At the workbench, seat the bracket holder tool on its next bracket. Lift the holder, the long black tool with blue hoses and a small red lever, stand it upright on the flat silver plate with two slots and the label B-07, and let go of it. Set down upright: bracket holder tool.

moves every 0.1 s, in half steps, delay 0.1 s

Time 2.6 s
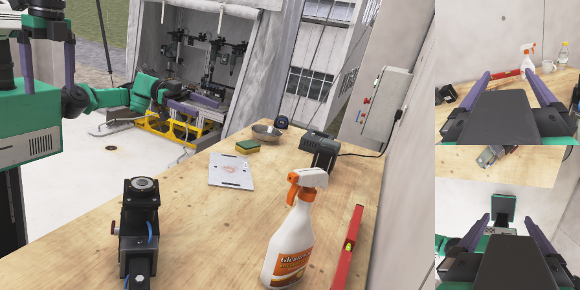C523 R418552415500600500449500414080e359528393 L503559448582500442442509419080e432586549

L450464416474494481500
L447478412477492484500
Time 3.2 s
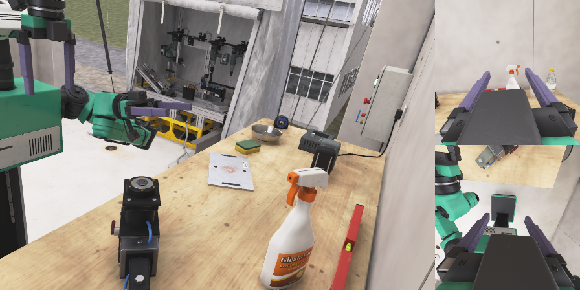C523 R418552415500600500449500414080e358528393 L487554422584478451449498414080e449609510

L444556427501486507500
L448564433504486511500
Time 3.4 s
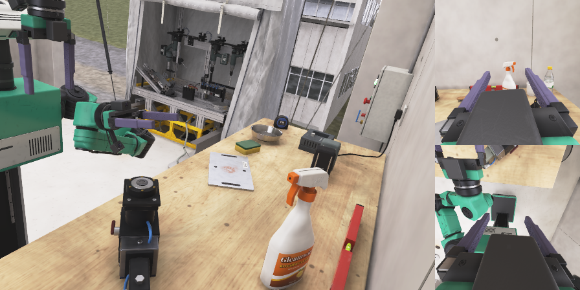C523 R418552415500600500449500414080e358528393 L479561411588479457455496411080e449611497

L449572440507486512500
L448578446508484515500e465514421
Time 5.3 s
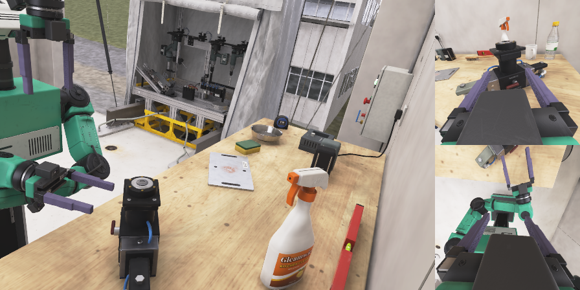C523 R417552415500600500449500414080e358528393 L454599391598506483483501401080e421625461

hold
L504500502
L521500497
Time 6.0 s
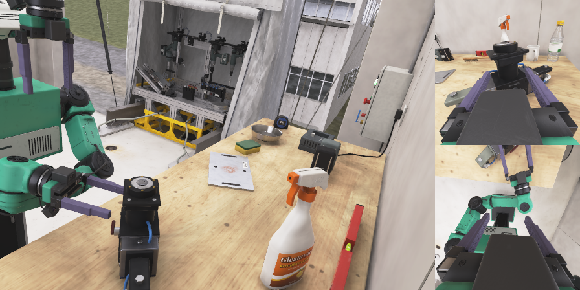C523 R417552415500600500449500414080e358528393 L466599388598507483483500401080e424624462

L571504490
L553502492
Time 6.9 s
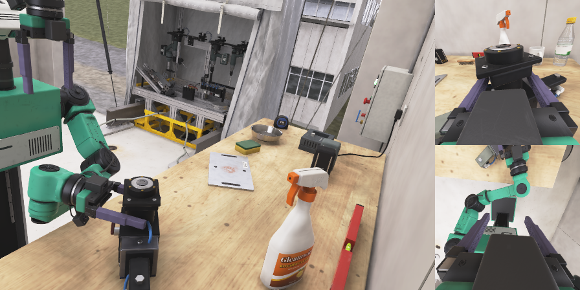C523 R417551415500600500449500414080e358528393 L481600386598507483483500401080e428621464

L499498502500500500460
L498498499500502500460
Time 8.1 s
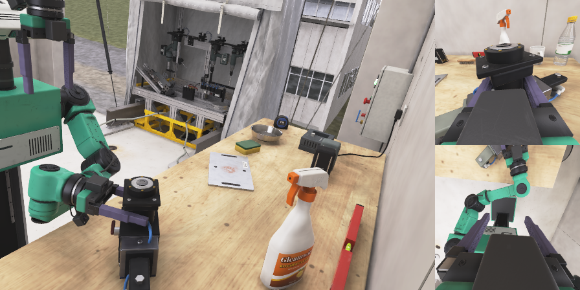C523 R417552415500600500449500414080e358528393 L482601386598508483483500401059e429620464

L492440503
L488448507
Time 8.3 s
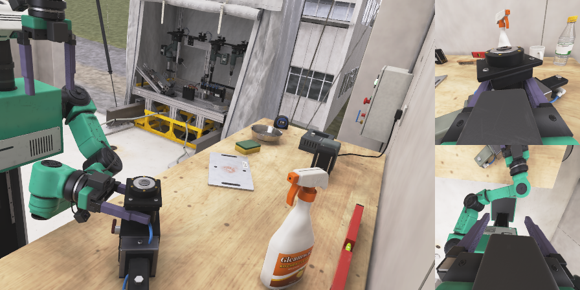C523 R418552414500600500449500414080e358528393 L483598385598509483483501401059e429619463

L487456509
hold
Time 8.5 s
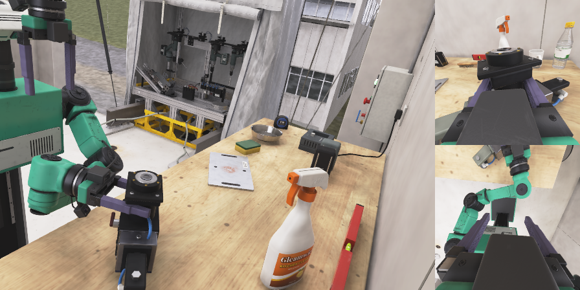C523 R418552414500600500449500414080e358527393 L482594385598508483483500402059e430618462

hold
L505484522
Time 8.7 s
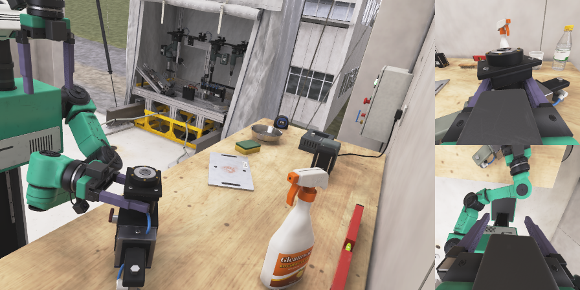C523 R417551415500600500449500414080e358527393 L482592386598507483483500402059e430617462

L513480546499502497500
L525476572499502497500
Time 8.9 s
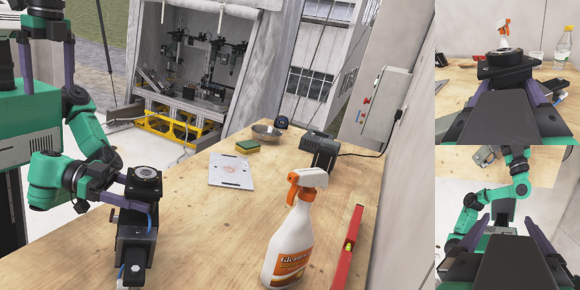C523 R418552414500600500449500414080e358527393 L482592386598507482482500402059e430618463

L536474586497502496500
L542472592498502495500e533514578
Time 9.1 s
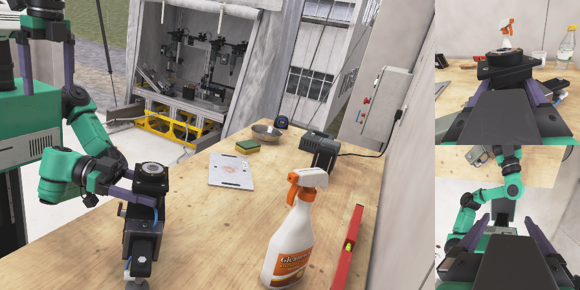C523 R418552414500600501449500414080e358527393 L486592393598507480480500402059e433621469

L544472592498502495500e531510584
L542474593497500496500e523510586
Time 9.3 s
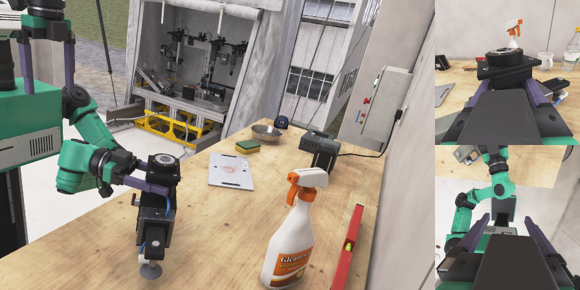C523 R418552415500600500449500414080e358527393 L489591400597506478478500402059e437623479

L541476595497500496500e516506587
L539476594500502496500e509500591
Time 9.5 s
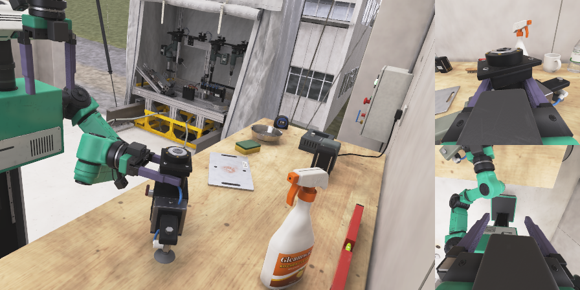C523 R418552415500600500449500414080e358528393 L497590412597505475475499403059e439624489

L539476594500500496500e505494591
L537478593499500497500e497492589
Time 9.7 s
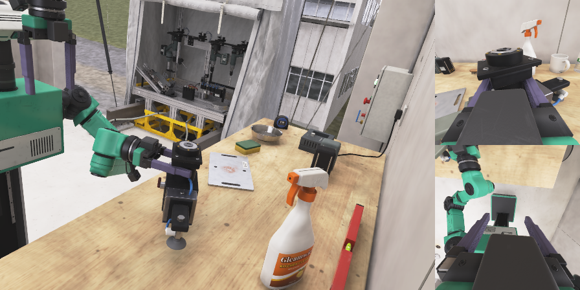C523 R418552415500600500449500414080e358528393 L502589422596504473473500404059e440625500

L538478592497502496500e491484593
L536478591e488476594
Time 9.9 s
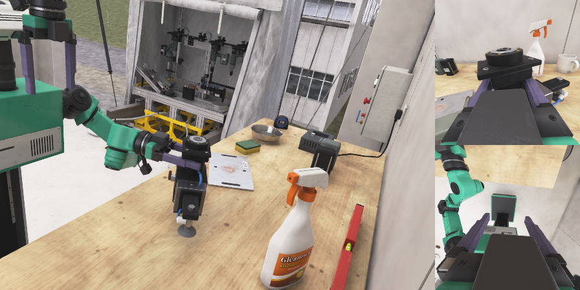C523 R418552415500600500449500414080e358528393 L507589432596504471471499404059e440624511

L534480590500500496500
L533480587500502496500
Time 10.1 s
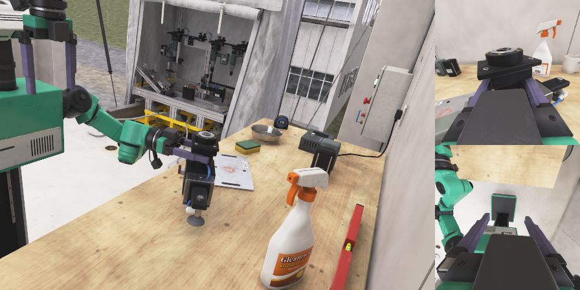C523 R418552415500600500449500414080e358528393 L512589442595503469469499405059e438621522

L535480588500500496500
L536482591499500497500e468454571
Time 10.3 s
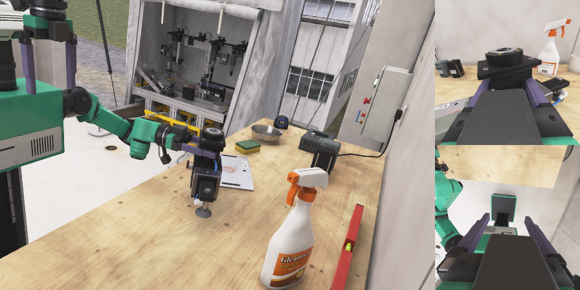C523 R418552415500600500449500414080e358528393 L517589451594502467467499406059e435617533

L538484592501500498500e465454563
L537482593502500496500e465472545
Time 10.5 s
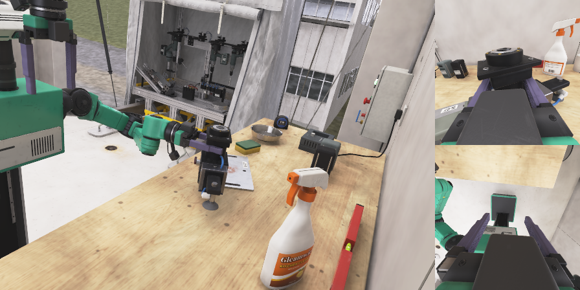C523 R418552415500600500449500414080e358528393 L522589460594501465465498406059e431612541

L537480593500500496500e468490529
L535480593499500497500e474496521
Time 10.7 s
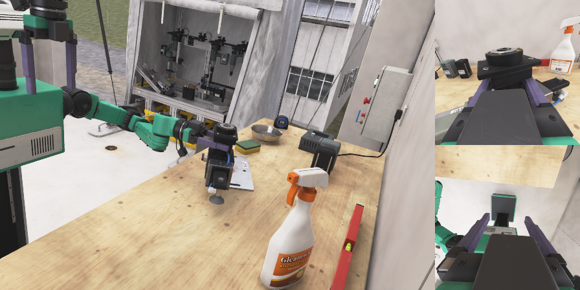C523 R418552415500600500449500414080e358528393 L526590467593502463463499407059e426609546

L533480589499500497500e481494515
L524486574e489496508
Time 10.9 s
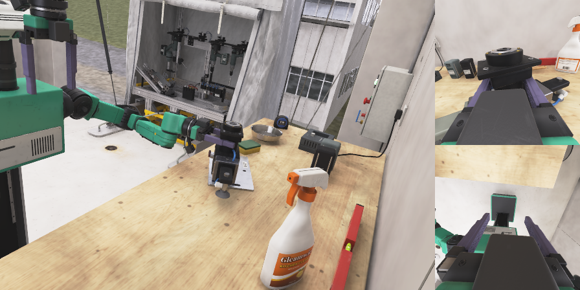C523 R418552416500600500449500414080e358528393 L531591477592502461461499408059e423609549

L516492554499498497500e495500502
L502496528e496506498
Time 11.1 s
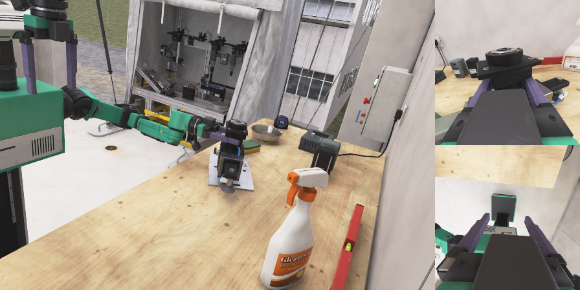C523 R419552416499600500449500414080e358528393 L537593488592502460460500408059e421609550

L494496508e500510496
L490496497e501512494
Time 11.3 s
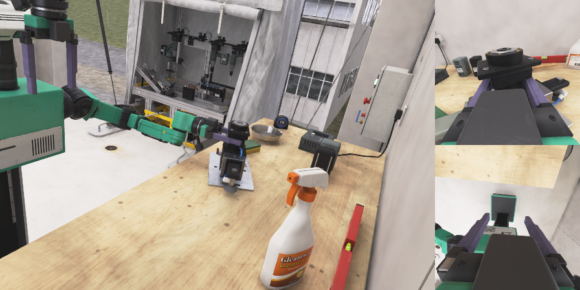C523 R419552416499600500449500414080e358528393 L539595492591502460460500408059e420611550

L492496498e503508495
L493498497e503500499
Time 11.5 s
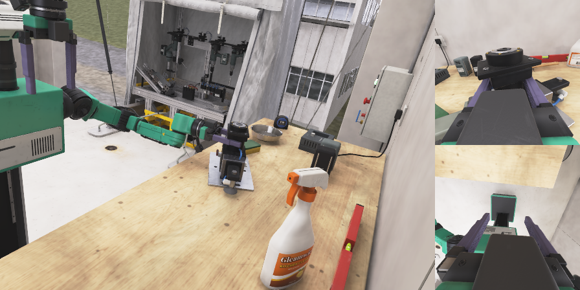C523 R418552415500600500449500414080e358528393 L538596492592500460460501408059e419613549

Le504492502
Le503492504
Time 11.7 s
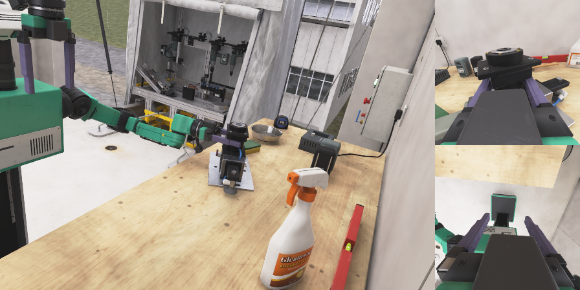C523 R418551415500600500449500414080e358528393 L538596492592499460460501408059e419614548

L495498497
hold
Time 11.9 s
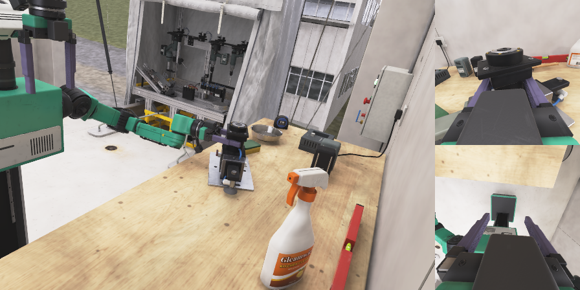C523 R418552416500600500449500414080e358528393 L538596492592499461461501408059e419614548

L495506497498500504521
hold
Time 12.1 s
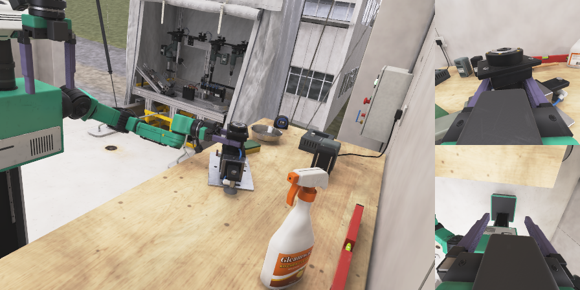C523 R418552415500600500449500414080e358528393 L538596492592499461461501408059e419614548

hold
L496506498498500504500
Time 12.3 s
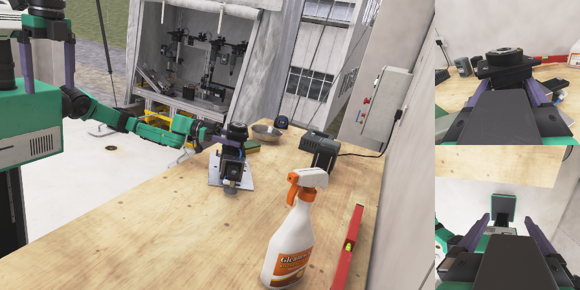C523 R417552415500600500449500414080e358528393 L538596492592499460460501408076e420614548

L496506503
L476502513
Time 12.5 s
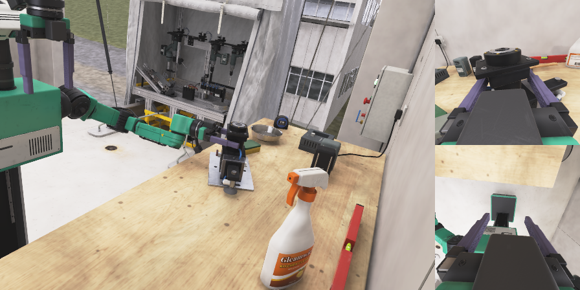C523 R417552415500600500449500414080e358528393 L538596491592500460460500408080e420614548

L452500521
L429498528e433496528
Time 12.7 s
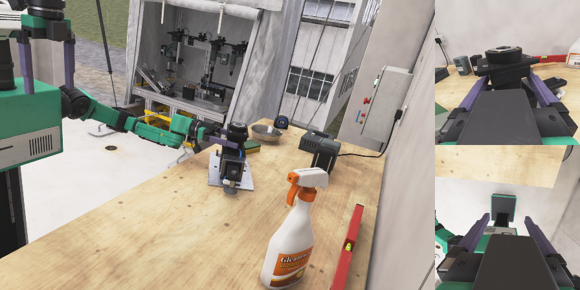C523 R418552415500600500449500414080e358528393 L536597493592500460460499408080e417614549

L414494532
L414492532
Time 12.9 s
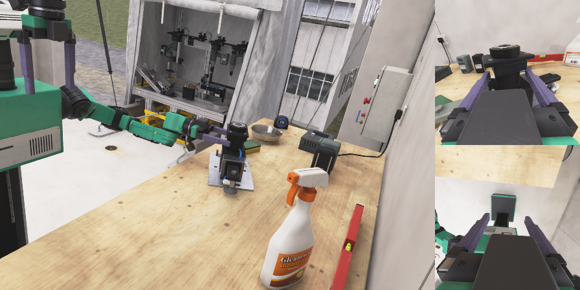C523 R418552415500600500449500414080e358528393 L529597496592500460460499408080e410614553

L422492529
L438492523
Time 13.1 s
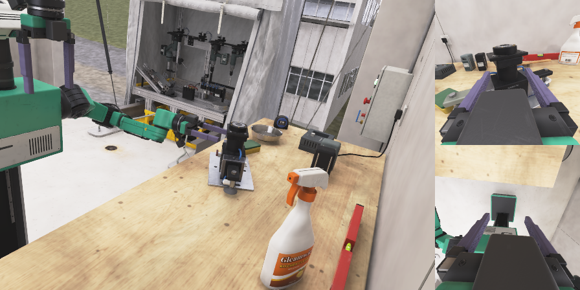C523 R417552415500600500449500414080e358528393 L519596500592500460460499408080e400613555

L456492518
L475496510
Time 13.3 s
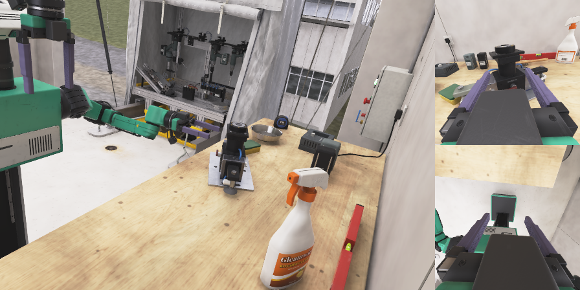C523 R417552415500600500449500414080e358528393 L512595502592500460460499408080e392612557

hold
hold
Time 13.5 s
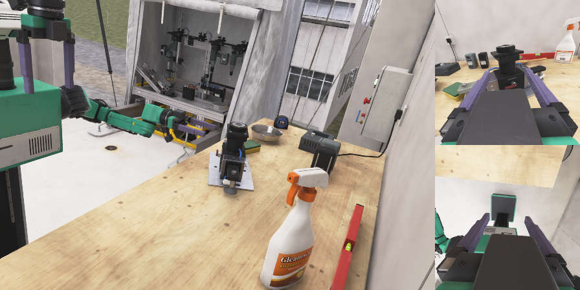C523 R417552415500600500449500414080e358528393 L509595504592501460460499408080e389611557

hold
hold
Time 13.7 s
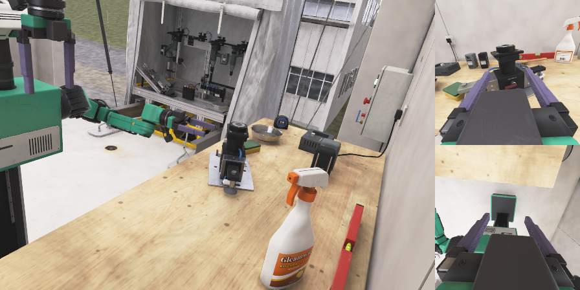C523 R418552415500600500449500414080e358528393 L509595504592501460460499408080e389611557

hold
hold
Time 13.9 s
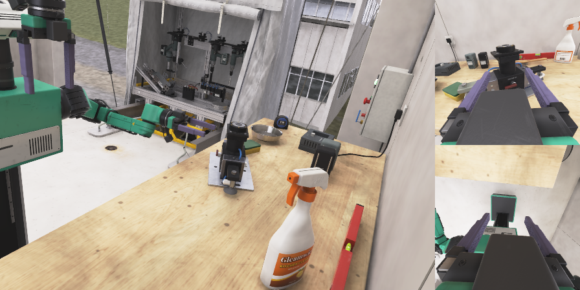C523 R417552415500600500449500414080e358528393 L509595504592501460460499408080e389611557

L495498497
hold
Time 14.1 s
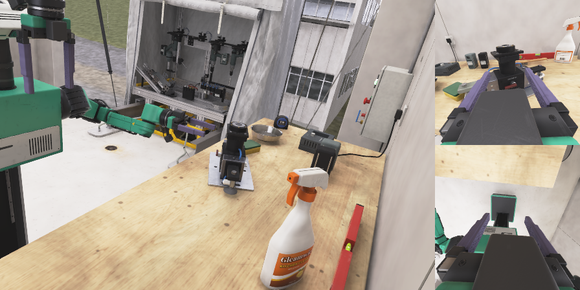C523 R417552415500600500449500414080e358528393 L509595504592500460460499408080e389611557

hold
hold
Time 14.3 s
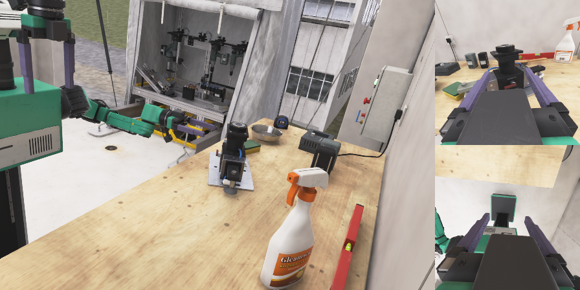C523 R417552415500600500449500414080e358528393 L509595504592501460460499408080e389611557

hold
hold
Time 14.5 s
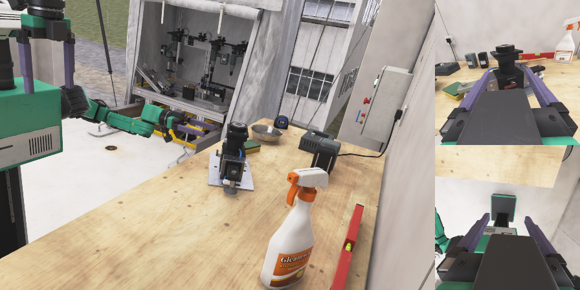C523 R417552415500600500449500414080e358528393 L509595504592501460460499408080e389611557

hold
hold
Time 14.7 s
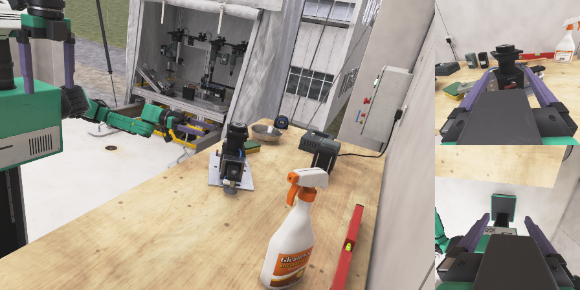C523 R417552415500600500449500414080e358528393 L509595504592501460460499408080e389611557

hold
hold
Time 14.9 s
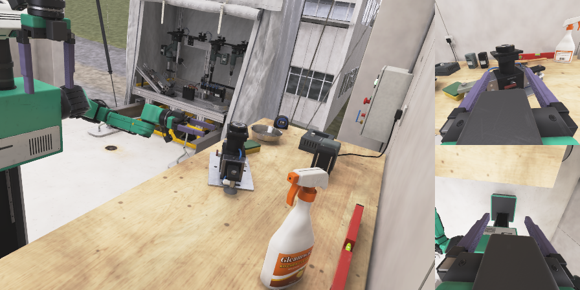C523 R417552415500600500449500414080e358528393 L509595504592501460460499408080e389611557

done
